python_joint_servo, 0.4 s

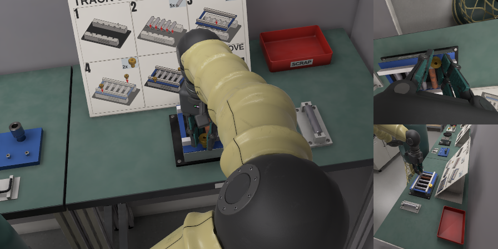R joints 140 25 52 113 130 67 30, 619 -28 932, -1 0 -100, -54 84 0, 22. Torso joints 430. Camera 219 -543 1700, 38 55 -74, 77 -63 -7
arm.servo_j([2.450, 0.439, 0.901, 1.974, 2.274, 1.161, 0.530])
arm.gripper.move(0.022)
torso.move(0.430)

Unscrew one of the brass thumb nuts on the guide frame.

arm.servo_j([2.361, 0.493, 1.015, 1.973, 2.185, 1.249, 0.003])
arm.gripper.move(0.000)
